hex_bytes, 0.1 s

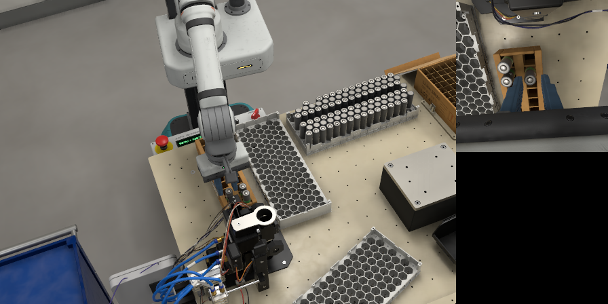R -103 1060 798, 0 100 0, -94 0 -34, 26. Camera 1144, -7 76 65, 100 9 0

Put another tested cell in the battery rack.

7F77FC836800800800C3F
